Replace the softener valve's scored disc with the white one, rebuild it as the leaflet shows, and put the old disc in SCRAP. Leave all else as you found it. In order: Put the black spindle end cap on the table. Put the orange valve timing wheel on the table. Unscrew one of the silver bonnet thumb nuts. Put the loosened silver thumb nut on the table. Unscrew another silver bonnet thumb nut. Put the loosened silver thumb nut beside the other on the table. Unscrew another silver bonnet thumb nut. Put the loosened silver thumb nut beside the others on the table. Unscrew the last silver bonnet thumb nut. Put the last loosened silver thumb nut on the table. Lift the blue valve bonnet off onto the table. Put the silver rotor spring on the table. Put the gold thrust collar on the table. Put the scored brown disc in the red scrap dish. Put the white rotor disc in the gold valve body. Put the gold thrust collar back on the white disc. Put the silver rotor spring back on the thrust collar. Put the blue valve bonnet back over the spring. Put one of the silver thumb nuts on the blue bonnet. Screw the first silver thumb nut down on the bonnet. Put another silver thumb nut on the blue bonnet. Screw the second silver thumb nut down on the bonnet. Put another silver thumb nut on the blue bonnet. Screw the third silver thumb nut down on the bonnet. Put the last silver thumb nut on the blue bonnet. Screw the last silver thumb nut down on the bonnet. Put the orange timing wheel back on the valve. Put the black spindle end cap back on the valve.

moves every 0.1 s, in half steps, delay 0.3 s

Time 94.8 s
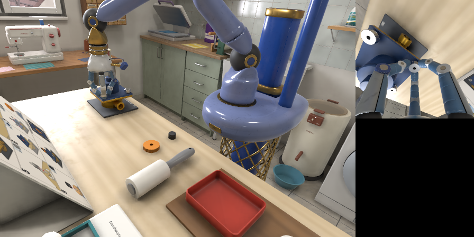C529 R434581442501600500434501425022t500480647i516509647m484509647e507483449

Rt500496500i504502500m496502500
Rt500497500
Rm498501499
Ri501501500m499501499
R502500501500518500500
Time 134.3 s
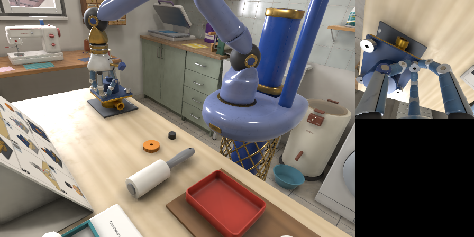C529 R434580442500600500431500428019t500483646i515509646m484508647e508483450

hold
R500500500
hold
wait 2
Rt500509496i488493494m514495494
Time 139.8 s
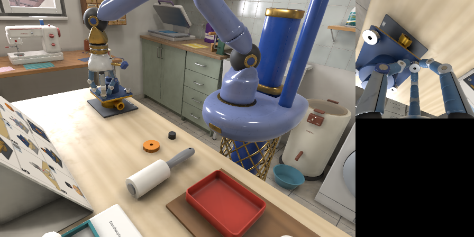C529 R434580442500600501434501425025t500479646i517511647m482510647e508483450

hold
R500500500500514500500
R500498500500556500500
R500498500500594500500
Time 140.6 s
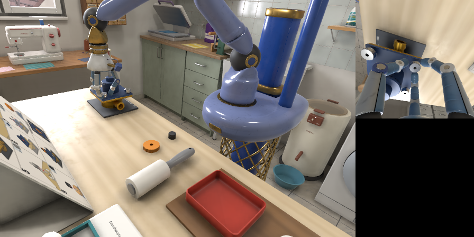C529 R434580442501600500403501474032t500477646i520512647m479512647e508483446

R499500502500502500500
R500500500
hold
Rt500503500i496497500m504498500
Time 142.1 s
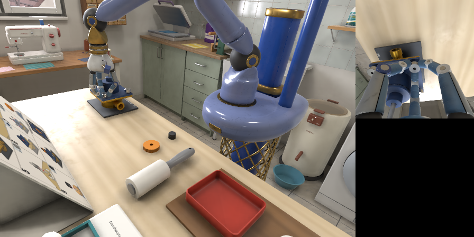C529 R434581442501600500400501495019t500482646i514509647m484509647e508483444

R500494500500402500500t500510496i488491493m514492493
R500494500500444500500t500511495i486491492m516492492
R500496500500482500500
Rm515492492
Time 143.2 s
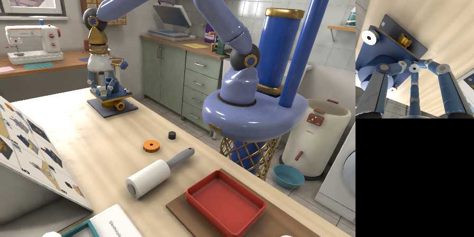C529 R434581441501600501433501426020t500482646i515509647m484509647e507483449

Rt500503499i496498498m504498498
Rt500499500i501500500m499500500
R500498500t500499500i501501500m499501500
Rt500498500i501501500m499501500
Rt500498500i502501500m498501500
Rt500496500i503502500m497502500
Rt500497500i504502500
hold
Ri502501500
R500500500500506500500
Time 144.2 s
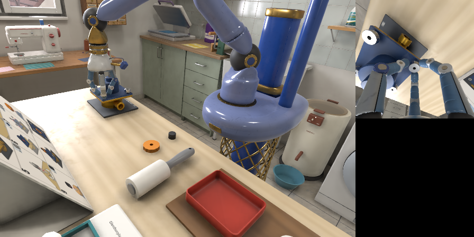C529 R434580441501600501433501426030t500476647i519511647m480511647e507483449

R502500501500546500500
R502498501500588500500
R500498500500608500500
R498500499500602500500
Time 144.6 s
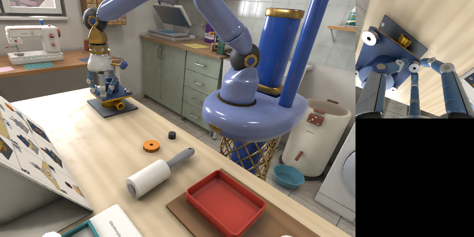C529 R434581442501600501424501436031t500476647i520512647m480512647e508483449

R500502500500566500500
hold
hold
hold
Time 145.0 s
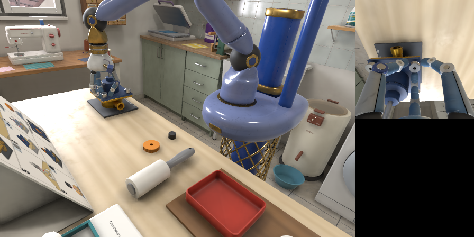C529 R434581441501600500400501497031t500476647i520512647m480512647e508483444

Rt500503500i497498500m503498500
Rt500505500i495497500m505497500
Rt500505500
Rt500505500i495497500m505497500
Rt500505500i499500500m501500500
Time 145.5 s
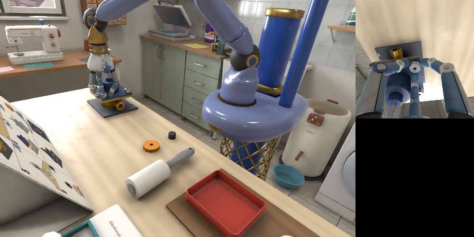C529 R434581442501600500400501499024t500480647i517510647m482510647e508483444

Rt500501500i498499499m503499499
Rt500505498i492496496m508495496
Rt500509495i486492492m514492492
R500500500500494500500t500512494i483490491m517490491
R500498500500454500500i484491491
R500496500500412500500
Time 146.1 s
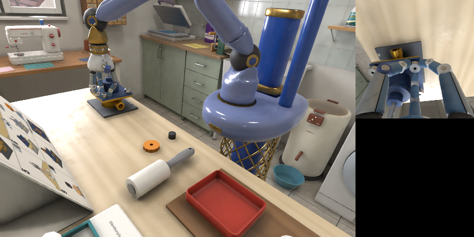C529 R434581442501600500400501499020t500483647i516509647m484509647e508483444

R500496500500392500500
R500494500500396500500m517493491
R501494498500434500500
hold
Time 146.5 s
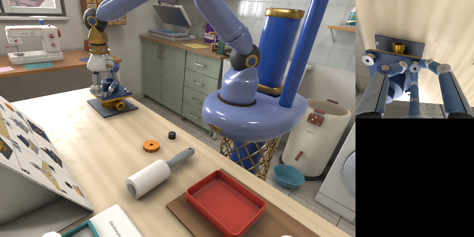C529 R434581442501600501415501448019t500483646i515509646m484508647e508483448

R501496498497496501500
hold
R500496500500500500500
hold
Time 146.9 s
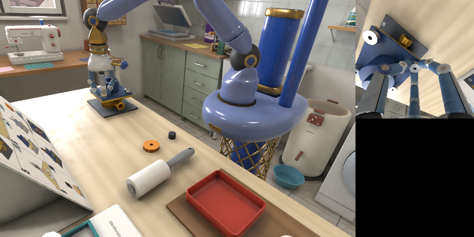C529 R434580442500600500434500425019t500483646i515508646m484509647e508483450

hold
hold
Rt500505497i492496496m509496496
Rt500499500i499500500m500499500
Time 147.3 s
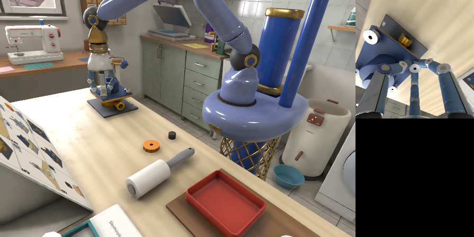C529 R434580442500600500434500425018t500483646i515508646m484509647e508483450

Ri501500500m499500500
Rt500499500i501501500m499501500
Rt500498500i502501500m499501500
Rt500498500m498502500
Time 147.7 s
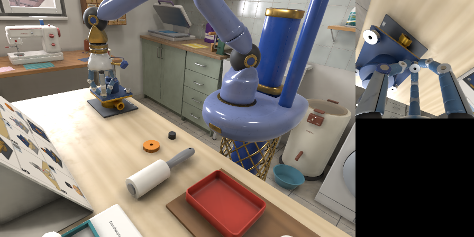C529 R434580441500600500434500425022t500482647i517509647m483509647e508483450

Rt500496500i503502500m497502500
Rt500496500i503502500
Ri502502500
hold
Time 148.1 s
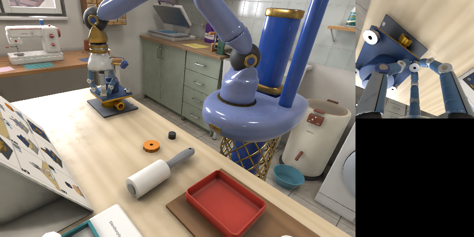C529 R434580441500600500434500425028t500478647i519510647m480511647e508483450

R500500500500526500500
R500502500500570500500
R501502498500600500500
R501502498500610500500
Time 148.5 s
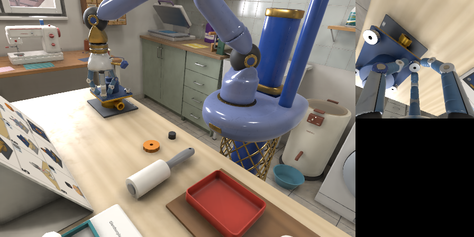C529 R434580442500600500428500430031t500476647i521511647m479512647e508483449

R500500500500586500500m500500499
R500500500500542500500
R500500500500510500500
hold
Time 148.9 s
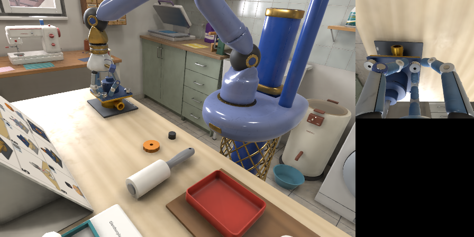C529 R434580442501600500400501494031t500476647i521512647m479512647e508483444

R500500500500500500500
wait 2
Rt500505500i495497500m504498500
hold
Rt500505500i495497500
Rt500505500i495497499m504498500
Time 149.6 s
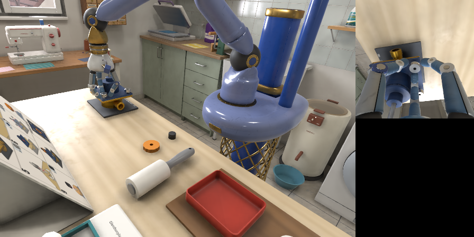C529 R434581441501600500400501499030t500477647i520511647m480511646e508483444

Rt500505500i499500499m500501500
Rt500504498i494497497m505497498
Rt500507495i488493493m511494494
Rt500511494i483490491m516490491
R500498500500476500500i485491492m515491492
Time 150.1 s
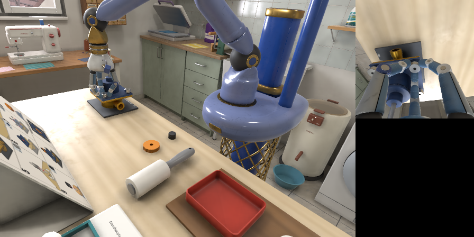C529 R434580441501600500400501499022t500483647i516510647m482511647e508483444

R500498500500430500500
R499496502500398500500
R499496502500390500500
R500496500500414500500
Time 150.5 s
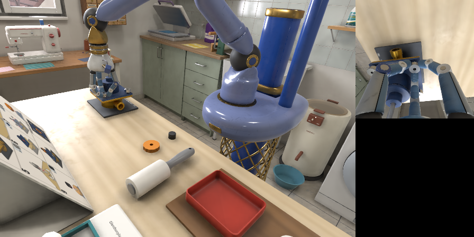C529 R434580441501600500401501485019t500483646i514508646m484509646e508483446

R500498500500458500500
R500500500500488500500
hold
hold
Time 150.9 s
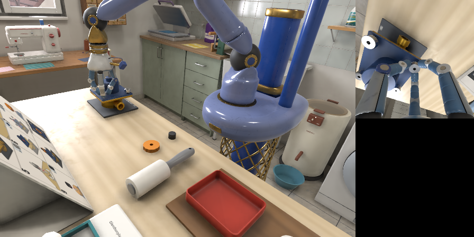C529 R434580441501600500433501426019t500482646i515508646m484509646e508483450

hold
R500498500
R500496500
R500494500
R500494500
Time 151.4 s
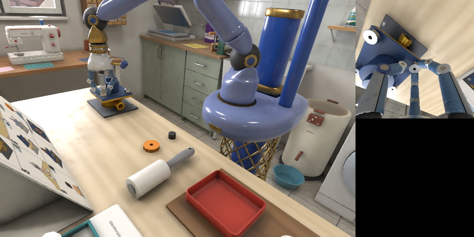C529 R434580441501600500434501425019t500483646i515508646m484509646e508483450

R502494501
R502494501
R500492500
R500490500
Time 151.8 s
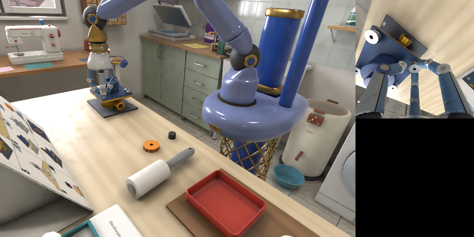C529 R434579441500600500434501425019t500483646i515508646m484509646e508482450

R500490500
R500488500
R500488500
R500488500
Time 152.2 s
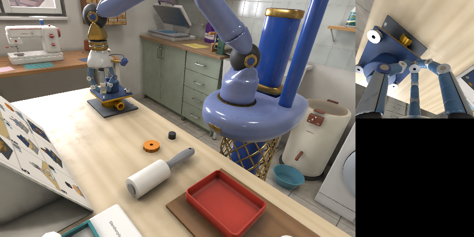C529 R434577442501600500434501425019t500483646i515508646m484509646e509482450

R500488500
R500488500
R500490500
Ri486493493m513491492
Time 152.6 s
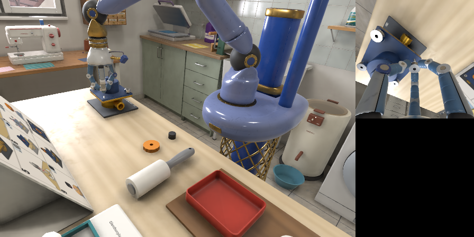C529 R434575442501600500434501425019t500483646i515508646m484509646e509481450

hold
hold
R502500494
R506500487t500508496i491495496m509494496
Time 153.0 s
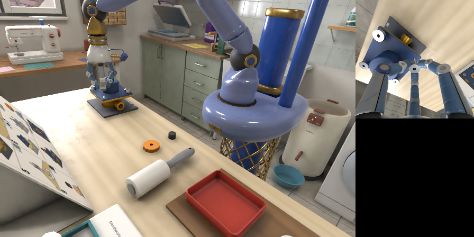C529 R434573442501600500434501425019t500482646i514508646m484509646e510481450

R510500473
R513500461
R518502445
R523504434
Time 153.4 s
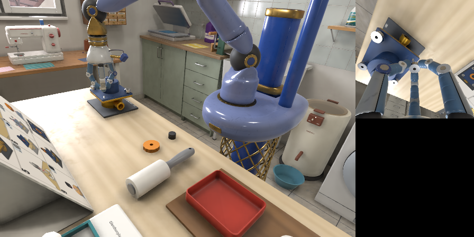C529 R436574437500600500434501425020t500483646i515509646m483509646e510481449

R525504426
R528504423
R529506421
R528506423
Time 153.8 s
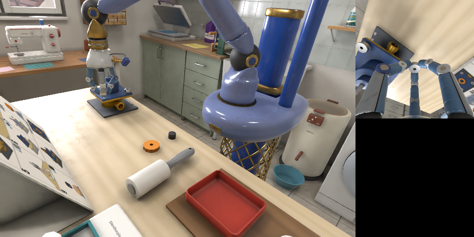C529 R440574425500600501434501425020t500483646i515509646m483509646e512480443

R526510422
R525514423
R526520424
R527524427
